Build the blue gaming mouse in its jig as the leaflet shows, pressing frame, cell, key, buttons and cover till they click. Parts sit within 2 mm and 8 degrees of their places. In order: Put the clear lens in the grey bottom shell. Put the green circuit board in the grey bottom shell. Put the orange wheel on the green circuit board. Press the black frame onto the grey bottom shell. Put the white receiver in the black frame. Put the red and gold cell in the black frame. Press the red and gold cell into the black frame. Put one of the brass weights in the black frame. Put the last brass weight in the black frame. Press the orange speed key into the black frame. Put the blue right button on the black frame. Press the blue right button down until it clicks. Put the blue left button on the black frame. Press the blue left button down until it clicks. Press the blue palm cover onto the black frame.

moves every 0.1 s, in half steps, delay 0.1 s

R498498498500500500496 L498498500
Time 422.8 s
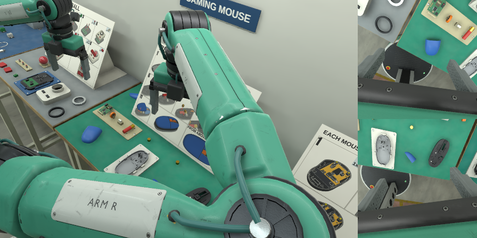C542 R509602364500600500594500465110e525556273 L424616428500600500594500465110e337586450

R504504499500502500500
R517512497500504500491
R531524496500506500500
R544534496500508500492
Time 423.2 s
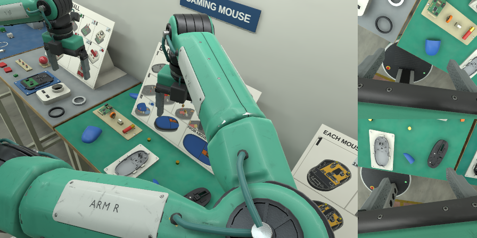C542 R512604364499600500593500463097e526558272 L424616428500600500594500465110e337586450

R552540496500512498500
R552542496500512498492
R552540496500512498500
R556542493500512498492e503522494
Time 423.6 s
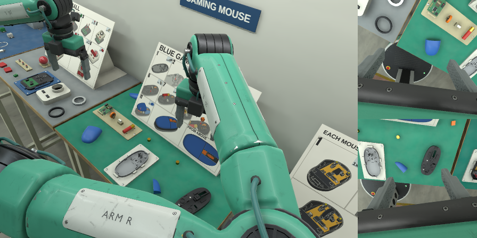C542 R523613363500600500590500456081e529567271 L424616428500600500594500465110e337586450

R556542493500512498500e501512496
R556542493500510500491e500508498 L496498497
R554544494500510500500
R554544496500512498492
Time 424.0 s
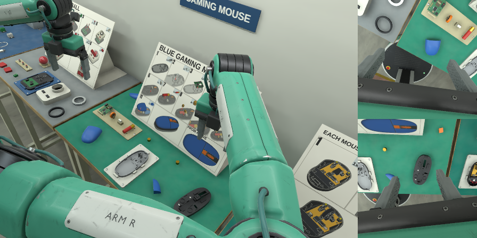C542 R535623362499600500586501449064e529571269 L424616428500600500594500465110e337586450

R554542496500512498500
R556540493500512498492
R556540493500510498500
R554538494500510498491
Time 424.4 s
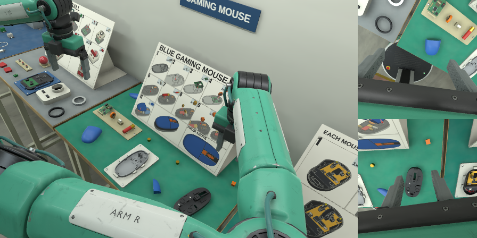C542 R548632362500600500581500441048e529572270 L424616428500600500594500465110e337586450

R552540496500512500500
R552540494500512500494
R550540494500510498500
R546536495500510498497
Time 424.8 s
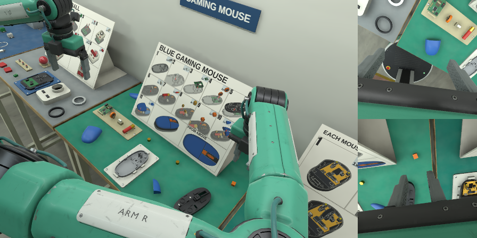C542 R559641361499600500576501435033e531577272 L424616428500600500594500465110e337586450

R533528496500508498500
R523518496500506498500
R511508496
hold
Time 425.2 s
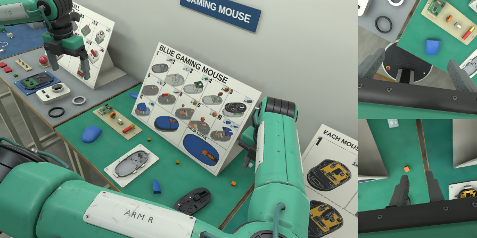C542 R566647360500600500573500431030e532582273 L424616428500600500594500465110e337586450

R498498498
hold
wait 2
R496496497
R494494497
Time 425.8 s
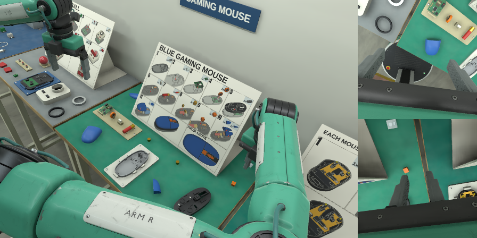C542 R567647360500600500573500431030e533582273 L424616428500600500594500465110e337586450

R494494497
hold
hold
R502502502
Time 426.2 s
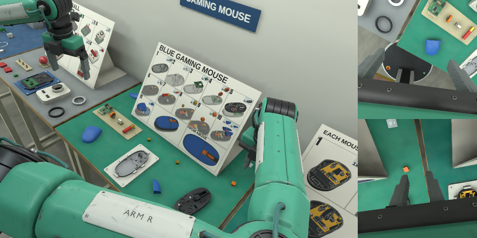C542 R566647360501600500573500431030e532582273 L424616428500600500594500465110e337586450

R505510507500502500497
R508518512
R511522516500500500500
R512526521
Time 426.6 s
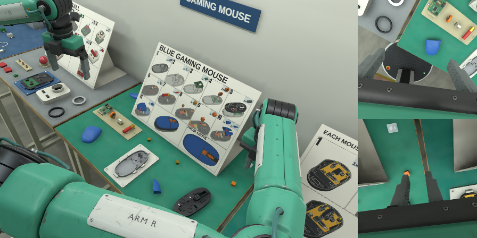C542 R568649362500600500572500431027e533587275 L424616428500600500594500465110e337586450

R512526521500500500496
R513524519
R513522519
R512520521
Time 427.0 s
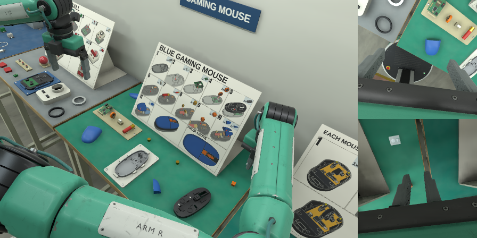C542 R571655367500600500572500431023e535603280 L424616428500600500594500465110e337586450

R512520523500500498496
R511520525
R509518526
R507516526
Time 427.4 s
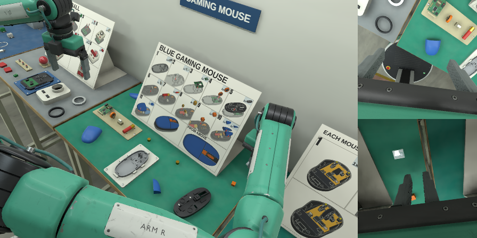C542 R574660372500600500572500431019e535613287 L424616428500600500594500465110e337586450

R504514523500500500497
R501510516
R500506512
R501502506
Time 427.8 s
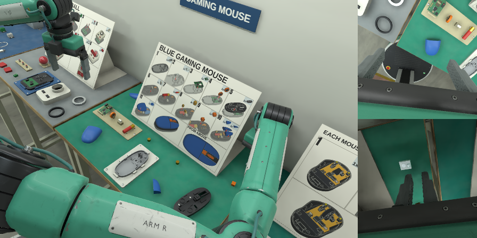C542 R576663377500600500572500431016e535619293 L424616428500600500594500465110e337586450

hold
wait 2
R498498502
R500500510
R502502519500498498500
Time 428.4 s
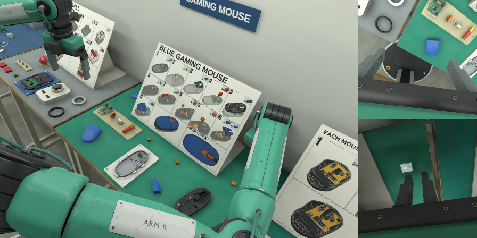C542 R576664378500600500572500431016e534620294 L424616428500600500594500465110e337586450

R502504523
R500506518
R502506511
R500506502
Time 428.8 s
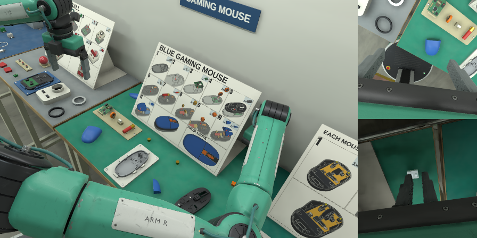C542 R577665382500600500573500431016e534622299 L424616428500600500594500465110e337586450

R498506498
R498504498
R500502498
hold
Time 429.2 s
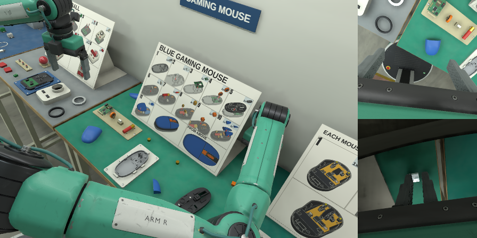C542 R577667382501600500573500431016e534623300 L424616428500600500594500465110e337586450

hold
hold
R494498501
hold
hold
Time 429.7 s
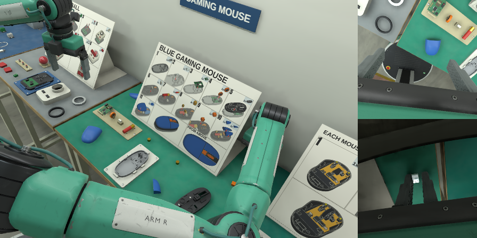C542 R577667382501600500573500431016e534623300 L424616428500600500594500465110e337586450

R496498499
hold
hold
R498496500500500500497
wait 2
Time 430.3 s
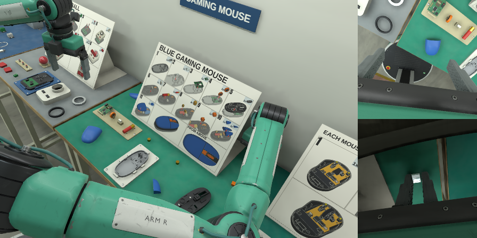C542 R577668383501600500573500431016e534623300 L424616428500600500594500465110e337586450

R498498498500500500497
hold
R498498498500500500497
hold
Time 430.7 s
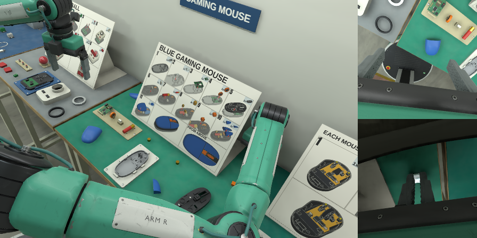C542 R577668382500600500573500431010e534623300 L424616428500600500594500465110e337586450

R496498499500500500497
hold
hold
R498498500500500500508
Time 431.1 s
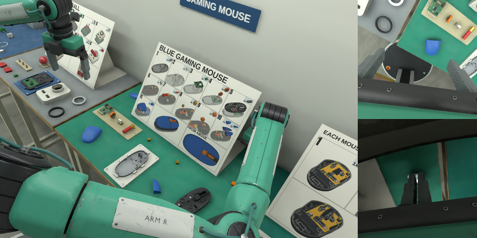C542 R577668382500600500573500431004e534623300 L424616428500600500594500465110e337586450

hold
hold
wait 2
R496492497
R496486497
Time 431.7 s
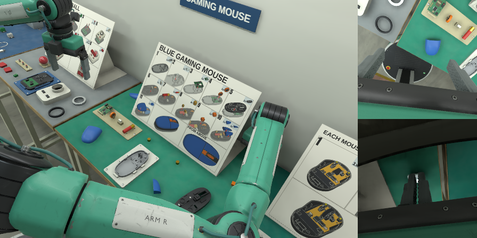C542 R577668383500600500573500431004e534623300 L424616428500600500594500465110e337586450

R496480489
R496478481
R492476470
R489476463
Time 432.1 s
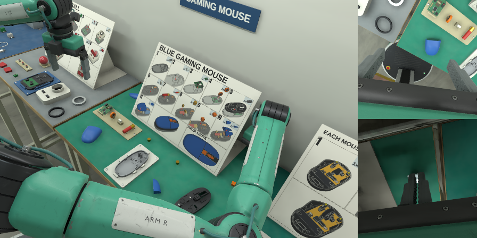C542 R576665381500600500573500431004e534621298 L424616428500600500594500465110e337586450

R484476456500502500500
R477480453500504500500
R463480448500508500500e498442436
R450478445500510500500
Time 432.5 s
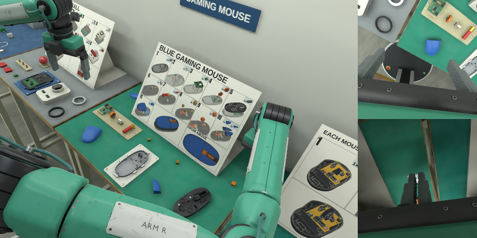C542 R573661372501600500572499430004e535613287 L424616428500600500594500465110e337586450

R439476445500510500500
R435476448500512502500e486328457
R433478458502518502500e479360473
R433482469502522502500
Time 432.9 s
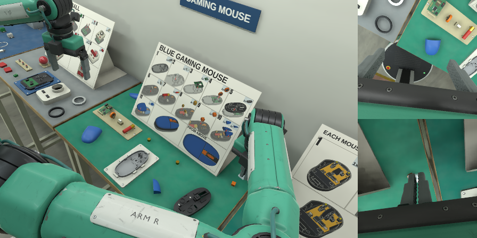C542 R562657362501600499566499425004e533584275 L424616427500600500594500465110e337586450

R432490485500528502500
R429492500500532500500
R427496506500534500500
R430498505502536500500
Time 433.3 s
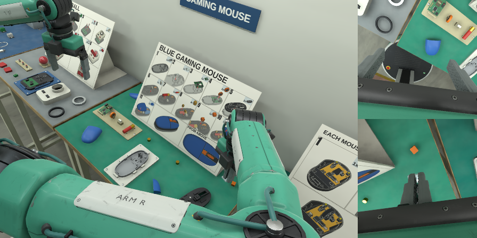C542 R548654358501600500551499414004e530570272 L424616428500600500594500465110e337586450

R432498505502536500500
R431496507500534500500
R429498507500534502500
R429500507500536502500
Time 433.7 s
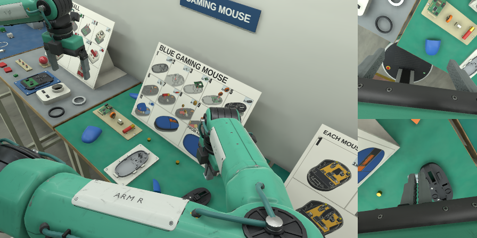C542 R534654360501600500527499404004e529568272 L424616428500600500594500465110e337586450

R429498509500536500500
R429496510500536500500
R429498519500534500500
R432500525500534500500
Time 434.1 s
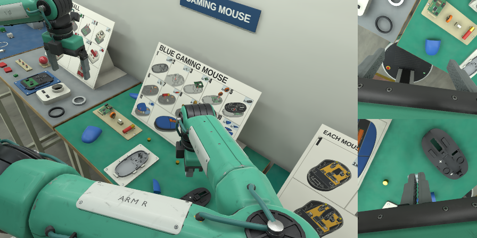C542 R519654362501600499501499400004e531573274 L424616428500600500594500465110e337586450

R436504524502534500500e515684527
R439502521502532500500e503678537
R437500522500530500500e495654556
R432502525500532500500e490626569
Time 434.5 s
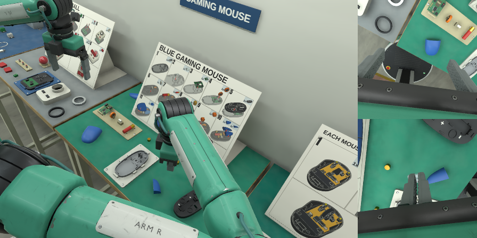C542 R506655367500600500477500403004e534604279 L424616428500600500594500465110e337586450

R427502529500534500500e496582575
R427500529500536500500e499550577
R429498529500536500500e499534579
R427502529500534502500e497526579
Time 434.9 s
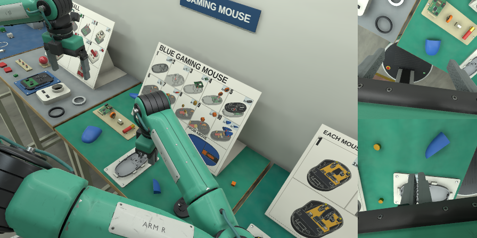C542 R492655373500600500454500411004e533623293 L424616428500600500594500465110e337586450

R436508526500530502500e497518569
R451514521500522500500e500508551
R471518513502514500500e499500528
R489522504e501494504
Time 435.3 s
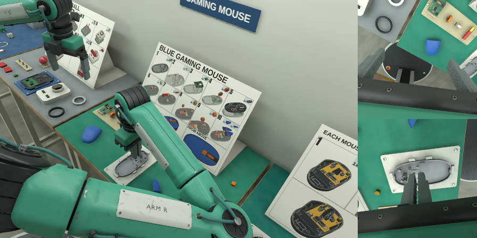C542 R479657379500600499436499423004e533627308 L424616428500600500594500465110e337586450

R498520500e501496494
R500516500e498500498
R498508500500500500500
hold
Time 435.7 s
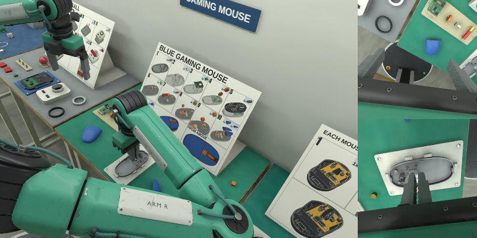C542 R478662379500600500434500425004e533626307 L424616428500600500594500465110e337586450

hold
R498498500
hold
R498502500
R498504500
R498506500500502500500
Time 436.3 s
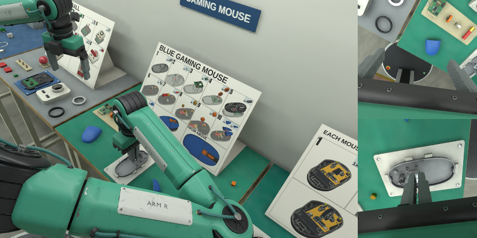C542 R478663380499600500434499425004e533626307 L424616428500600500594500465110e337586450

R498506498
R498506498
R498504498
hold
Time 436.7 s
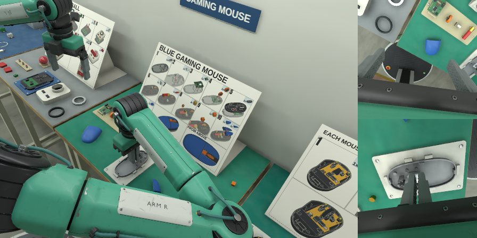C542 R478664379499600500434499425004e533627307 L424616428500600500594500465110e337586450

hold
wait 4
R498502500
R500504502
hold
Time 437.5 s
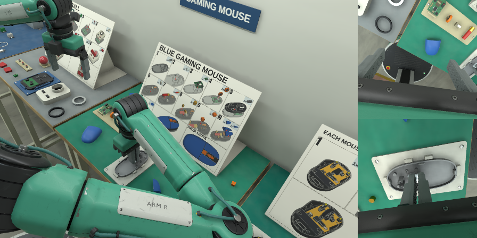C542 R478665379499600500434499425004e533627307 L424616428500600500594500465110e337586450

R498498500
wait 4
R498500498
R498502498
R498504498
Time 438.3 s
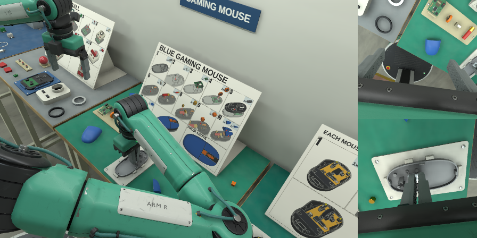C542 R478665380499600500434499425004e533627306 L424616428500600500594500465110e337586450

hold
R498498500
hold
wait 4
R498498498500500500514
